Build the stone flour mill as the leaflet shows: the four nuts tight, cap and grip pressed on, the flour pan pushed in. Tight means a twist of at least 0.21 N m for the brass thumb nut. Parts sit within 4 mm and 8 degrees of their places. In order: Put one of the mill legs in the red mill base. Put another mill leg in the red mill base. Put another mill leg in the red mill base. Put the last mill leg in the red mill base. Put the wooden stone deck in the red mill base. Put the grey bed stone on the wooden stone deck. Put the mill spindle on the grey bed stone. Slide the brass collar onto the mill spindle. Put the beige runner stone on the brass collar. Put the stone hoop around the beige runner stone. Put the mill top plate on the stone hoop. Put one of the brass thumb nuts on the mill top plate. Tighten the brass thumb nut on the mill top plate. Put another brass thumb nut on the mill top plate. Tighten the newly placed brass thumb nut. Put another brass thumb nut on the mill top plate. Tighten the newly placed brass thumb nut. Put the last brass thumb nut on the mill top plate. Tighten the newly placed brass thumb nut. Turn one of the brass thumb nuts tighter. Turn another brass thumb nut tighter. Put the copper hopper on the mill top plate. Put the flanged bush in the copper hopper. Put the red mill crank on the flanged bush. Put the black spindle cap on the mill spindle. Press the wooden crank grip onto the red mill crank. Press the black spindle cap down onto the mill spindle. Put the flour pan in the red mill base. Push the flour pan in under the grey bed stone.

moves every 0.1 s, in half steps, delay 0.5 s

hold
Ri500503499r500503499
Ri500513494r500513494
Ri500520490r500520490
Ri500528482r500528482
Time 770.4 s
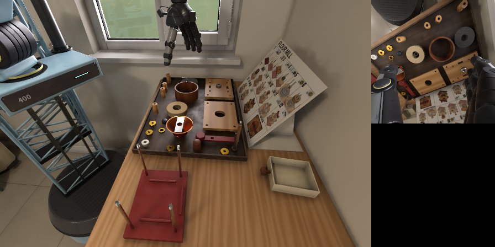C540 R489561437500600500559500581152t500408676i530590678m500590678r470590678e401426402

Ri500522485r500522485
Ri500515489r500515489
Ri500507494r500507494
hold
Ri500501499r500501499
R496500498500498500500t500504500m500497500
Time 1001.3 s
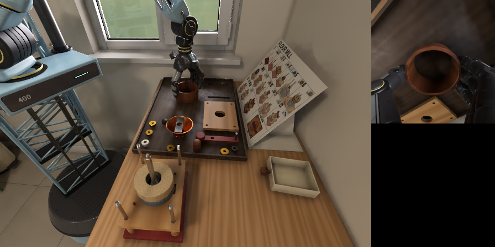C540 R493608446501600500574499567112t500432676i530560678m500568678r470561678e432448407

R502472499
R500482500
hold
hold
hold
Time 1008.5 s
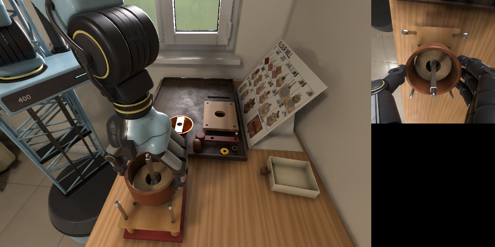C540 R473583309500600500600500493112t500432676i530560678m500568678r470561678e399436353

hold
R498500501
hold
hold
hold
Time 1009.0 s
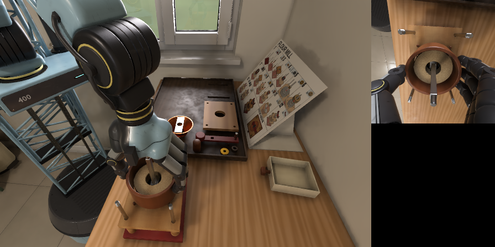C540 R473586309500600500600500493112t500432676i530560678m500568678r470561678e400437352

hold
R503500503
R503502503
R501502504
R500504503
R500504503
R501506502
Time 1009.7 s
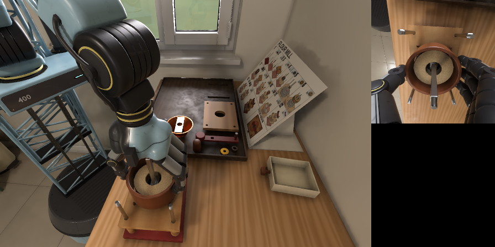C540 R473586309500600500600500493112t500432676i530560678m500568678r470561678e401437352

R500504500
R499504498
R499506498
R499508498
R500508500
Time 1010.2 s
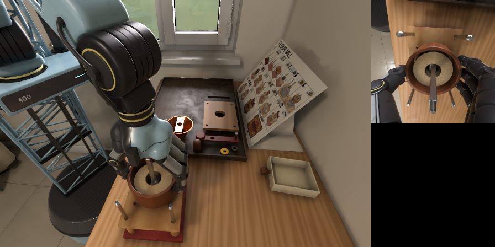C540 R473587310500600500600500493112t500432676i530560678m500568678r470561678e401438352

R500506500
R500504500
R500502500
R500504500
R501506502
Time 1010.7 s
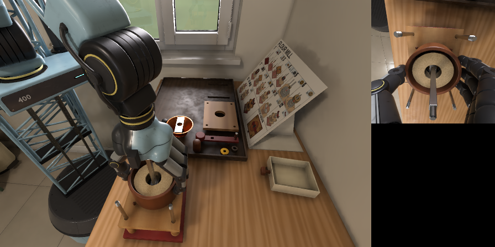C540 R473589310500600500600500493112t500432676i530560678m500568678r470561678e402439352

R500500500
hold
hold
hold
hold
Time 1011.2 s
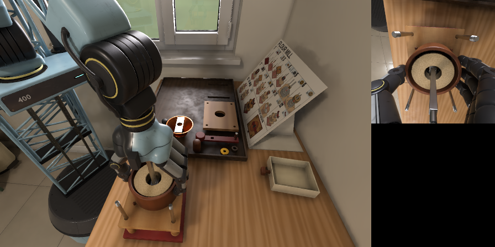C540 R473590310500600499600500493112t500432676i530560678m500567678r470561678e402439351

hold
R501500502t500527500i500485500m500486501r500484500
Rt500510500i500494500m500495500r500494500
Rt500499500i500501500m500501500r500501500
hold
R498500501i500501500m500501500r500501500
Rt500500501i500501500m500501500r500501500
Rt500499500i500503500m500503500r500503500
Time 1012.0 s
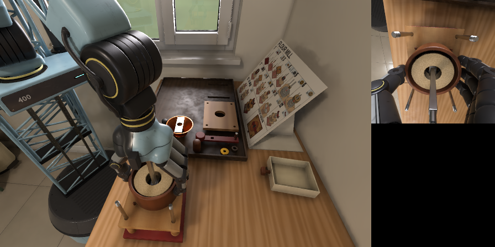C540 R473590310500600499600500493112t500432676i530559678m500567678r470561678e402439351

Rt500496500i500509500m500507500r500508500
Rt500493500i500512500m500509500r500511500
Rt500491500i500513500m500511500r500512500
Rt500490500i500512500m500511500r500511500
Rt500493501i500511500m500508501r500511500
Rt500494501i500510500m500507500r500509500
Rt500494500i500506500m500504500
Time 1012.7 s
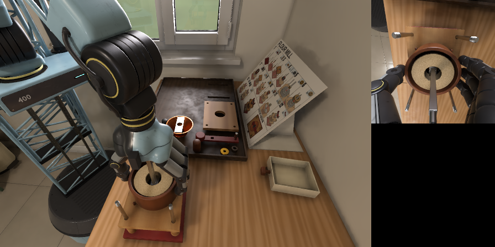C540 R473590310500600500600500493120t500428676i530564678m500572678r470565678e402439351

hold
Rm500499500
Rt500499500m500498500
Rm500497500
Rm500498500
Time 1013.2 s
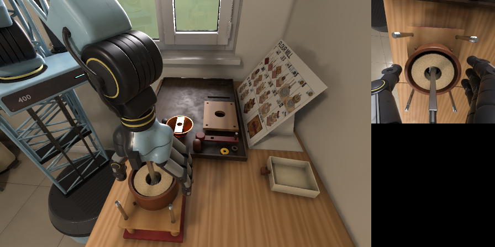C540 R473590310500600500600500493148t500416676i530583678m500587679r470584678e402439351

R500498500
R499494498
R500482500
R498472501
R500454500
R499436498
R499422498
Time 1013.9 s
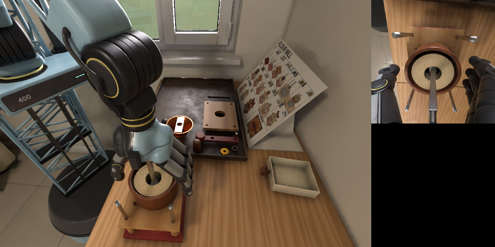C540 R473590310500600500600500493151t500412676i530586678m500586678r470586678e402439351

R497420503
R498422501
R502428499
R502444499
R500462500
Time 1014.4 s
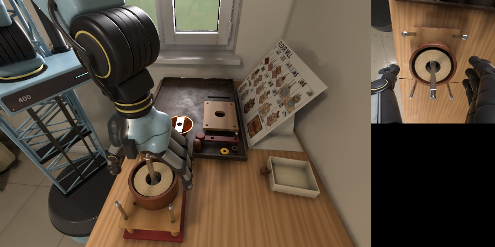C540 R473581310500600499600500493151t500412676i530586678m500586678r470586678e398435355

R500480500
hold
hold
hold
R506502508
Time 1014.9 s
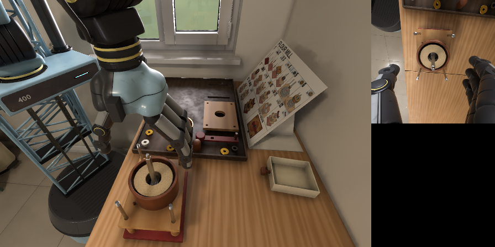C540 R473562310500600499600500493151t500412676i530586678m500586678r470586678e391429361

R514502520
R524504539
R534506558
R541506572
R547506583
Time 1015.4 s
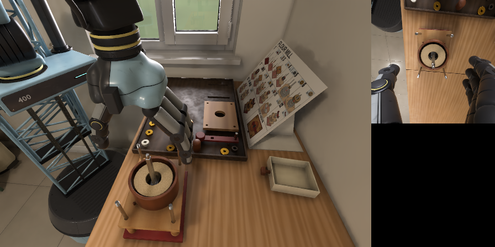C540 R473559310500600500600500493151t500412676i530586678m500586678r470586678e390428362

R551508588500502500500
R550510590
R551512588
R548514585
R548516582
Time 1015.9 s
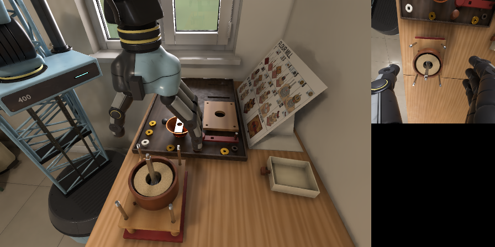C540 R480561321500600500600500493151t500412676i530586678m500586678r470586678e393428365

R549518579
R552518579502502499500
R553522581
R554528582
R554536582500500500500
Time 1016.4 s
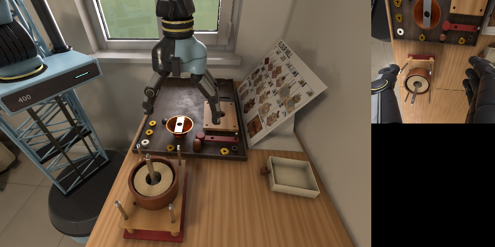C540 R493563344500600499600500492151t500412676i530586678m500586678r470586678e401430372

R551542582
R547546580
R545550574502502499500
R543554568
R546556566
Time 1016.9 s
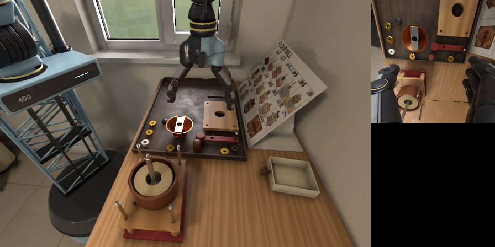C540 R506569364500600500600500491151t500412676i530586678m500586678r470586678e411434377

R547554567
R543558568500502497500
R535566562
R523568544
R515564524
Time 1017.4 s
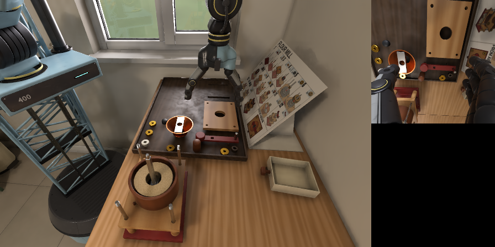C540 R518581384499600500599501489151t500412676i530586678m500586678r470586678e426444384

R507552512
R505536506
R503516503
R498504501500500500500
hold
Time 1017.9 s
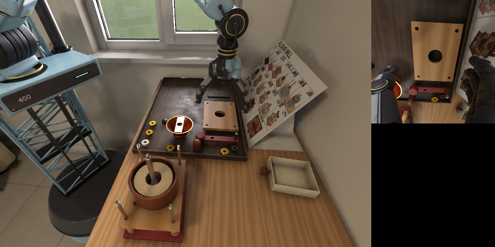C540 R528597400499600500599501488151t500412676i530586678m500586678r470586678e439456391

hold
R499500498
R499504498
R497510500
R497514500
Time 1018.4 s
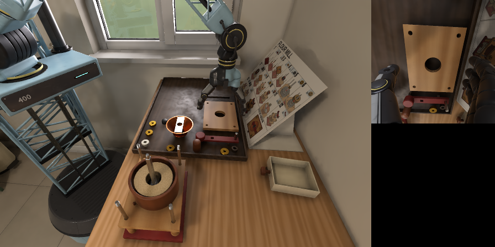C540 R530605402499600500599501489151t500412676i530586678m500586678r470586678e443460392

R499512498
R499512498
R500512500
R499512498
R500510497
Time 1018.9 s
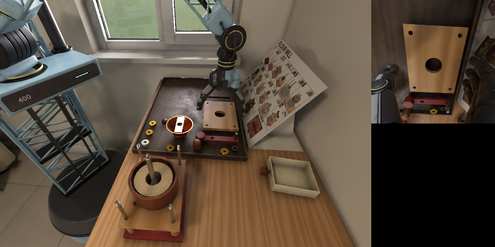C540 R529607402499600500599501489151t500412676i530586678m500586678r470586678e443461392

R499510498
R500510500
R501508502
R500506500
R500504500
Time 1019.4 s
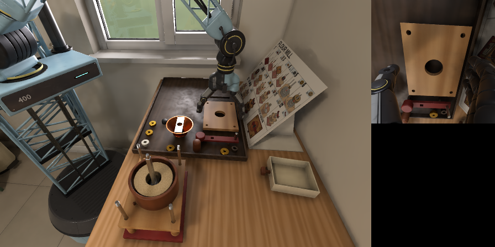C540 R529610401499600500599501489151t500412676i530586678m500586678r470586678e444463392

R499504498
R499504498
R499504498
R500500500
hold
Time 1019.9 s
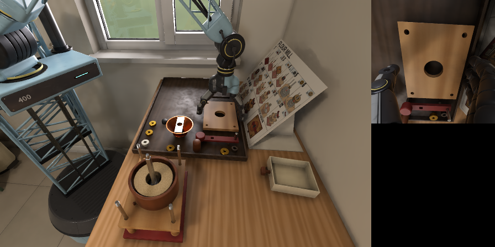C540 R529612401499600500599501489151t500412676i530586678m500586678r470586678e445464392

hold
Rm500499499
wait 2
R498500501
R496500501
R491498502m500501501
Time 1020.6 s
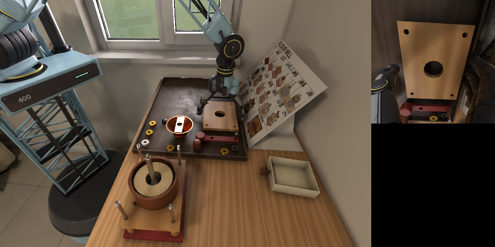C540 R529612401500600500599500489151t500412676i530586678m500586678r470586678e445464392

R487500503
R487500503
R488502502m500499500
R491502502
R488504502
R488506502
R490508500i500499501r500498501
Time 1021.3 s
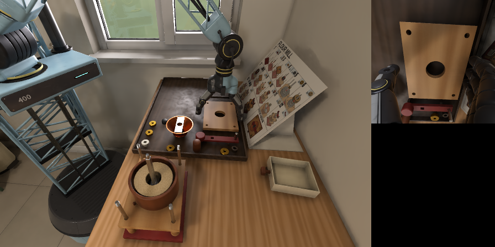C540 R528612402500600500599500488152t500412676i530586678m500587678r470586678e445463392

R494506499
R494504499
R494502499i500499500r500499500
R497502500
hold
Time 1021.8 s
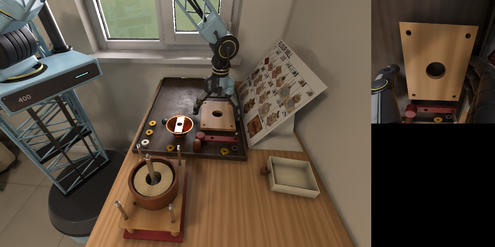C540 R525613402500600500599500488151t500412676i530587678m500586678r470587678e444462392

hold
hold
Rt500502500i500499500m500497500r500498500
Rt500505500i500495500m500494500r500495500
Rr500495500
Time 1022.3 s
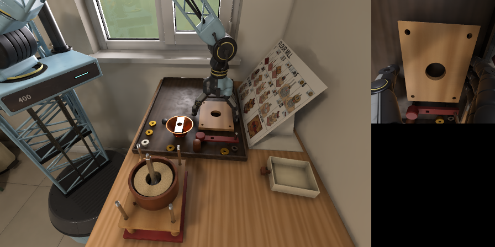C540 R524614402500600500599500489151t500412676i530586678m500586678r470586678e444462392

Rt500504500i500496500m500500501r500495500
Rt500503500i500496500m500502500r500495500
Ri500496500r500499500
Rt500503500i500496500r500501500
Rt500504502i500498501m500497501r500497501
Rt500516504i500492502m500490503r500489502
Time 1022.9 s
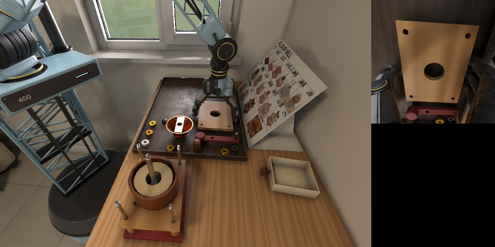C540 R524615402499600500599501489142t500416676i530582678m500581678r470581678e444462392

Rt500528504i500485503m500484504r500483503
Rt500532504i500483503m500484503r500482503
Rt500532503i500482503r500481502
hold
hold
hold
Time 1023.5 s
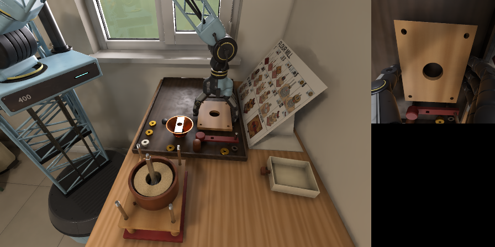C540 R524614402499600500599501488138t500419677i530579678m500580679r470578678e444462392

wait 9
R500498500
hold
R498494501
R498490501
R498484501
R497478500
R496472498
R496468498
R497478500
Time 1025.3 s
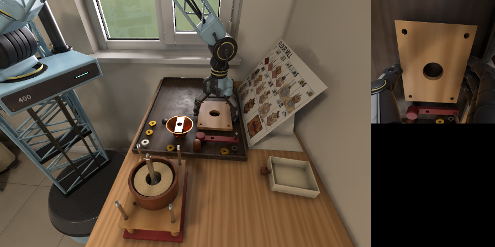C540 R524614402499600500599501489134t500421677i530578679m500578679r470577678e444462392

hold
hold
hold
R497490497
R496478495
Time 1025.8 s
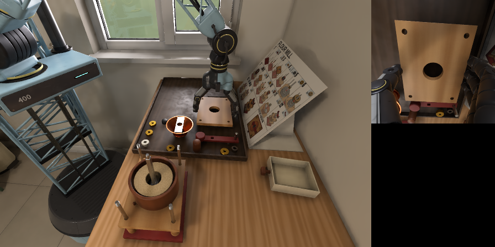C540 R523608402500600500599500489134t500421677i530578679m500578679r470577678e441459392

R494460492
R488444489
R485428484
R479420481
R477420472
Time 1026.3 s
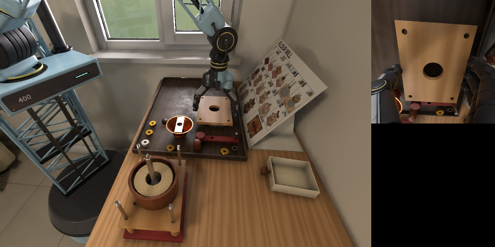C540 R523607402499600500599501489134t500421677i530578679m500578679r470577678e440458392

R478426464
R478436454
R476444448501498502500
R472452440
R473456432
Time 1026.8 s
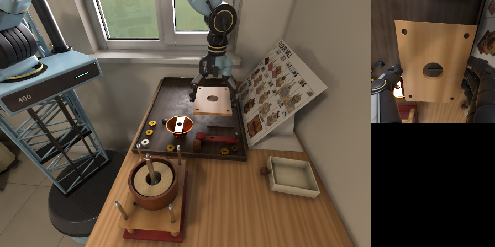C540 R519591399500600500599500489134t500421677i530578679m500578679r470577678e432448391

R470458429498498501500t500530503i500481503r500480503
R470458429
R469456430501498502500
R468456428501498502500
R469460427
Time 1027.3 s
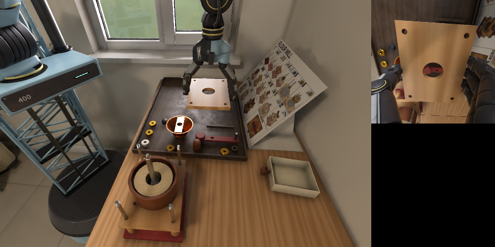C540 R513576386500600501599500490134t500421677i530578679m500578679r470577678e420439386

R469462430500498500500
R466468430
R463472429500498503500
R462476428
R462480428
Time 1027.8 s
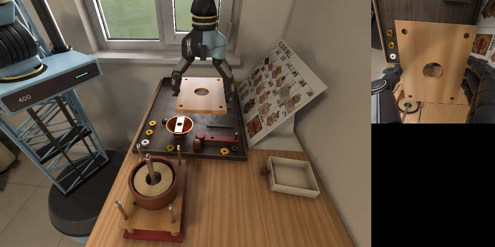C540 R505565367500600501600501492134t500421677i530578679m500578680r470577678e410433380

R459484425500500500500
R458488426
R458492423
R458494423
R457496422
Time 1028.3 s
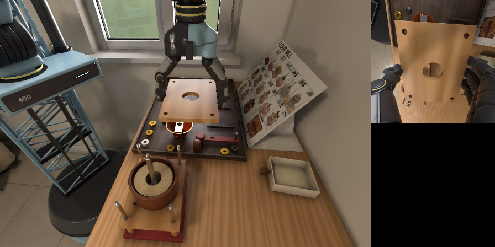C540 R496558349499600501600501493134t500421677i530578679m500578680r470577678e402429375

R457498422
R457502424
R458506429
R461516436
R469528446
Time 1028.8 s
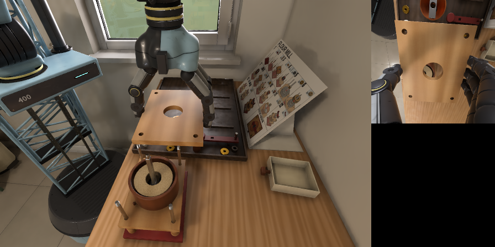C540 R485556329499600501600501493134t500421677i530578679m500578680r470577678e395428369

R482554468
R493574488
R500576500
R498562501
R496542501
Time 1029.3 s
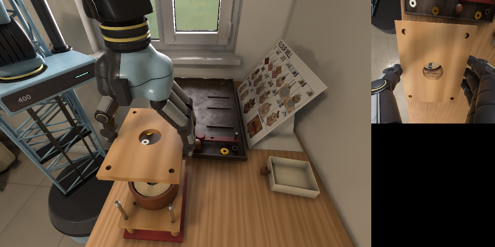C540 R475558311499600501600501493134t500421677i530578679m500578680r470577678e392428363

R497526503
R500512500
hold
hold
R498498501
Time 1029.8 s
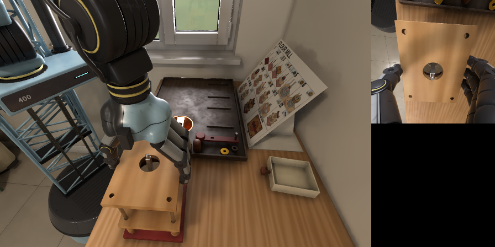C540 R473575308498600501600502493134t500420677i530578679m500578680r470577678e397434356

hold
hold
hold
R501498502500498500500
hold
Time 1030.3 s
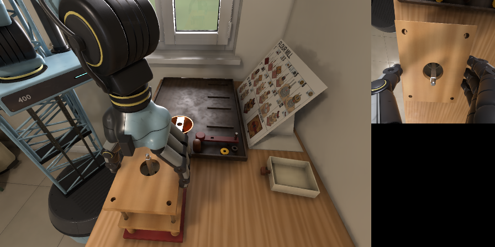C540 R473578308499600501600501493134t500420677i530578679m500578680r470577678e398435355

R501500502
hold
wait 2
R500500500
R498502501
R498504501
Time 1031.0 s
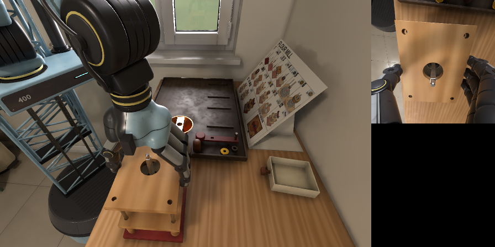C540 R473578309499600501600501494134t500420677i530578679m500578680r470577678e398435355

hold
R500502500
R500504500
R500504500t500529503r500479503
R502504499
R500504500
